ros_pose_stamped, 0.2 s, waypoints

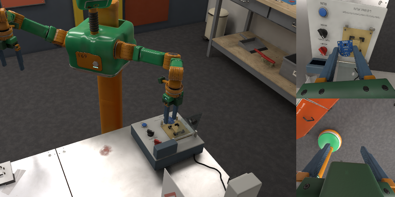R 346 -252 284, 0 0 -100, 0 -100 0, 80. L 293 455 149, 1 -1 -100, -85 53 -1, 37. Camera 1234 626 986, -76 -22 -61, -31 95 4
right_pose: {position: {x: 0.3463, y: -0.2517, z: 0.2842}, orientation: {x: 1.000, y: 0.000, z: -0.001, w: 0.000}}
right_gripper: {position: 0.0800}
left_pose: {position: {x: 0.2926, y: 0.4548, z: 0.1493}, orientation: {x: -0.486, y: 0.874, z: -0.007, w: 0.000}}
left_gripper: {position: 0.0373}

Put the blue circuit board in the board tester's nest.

right_pose: {position: {x: 0.3465, y: -0.2519, z: 0.2842}, orientation: {x: 1.000, y: 0.000, z: 0.000, w: 0.000}}
left_pose: {position: {x: 0.2811, y: 0.4687, z: 0.1458}, orientation: {x: -0.443, y: 0.896, z: -0.003, w: -0.002}}
left_gripper: {position: 0.0347}
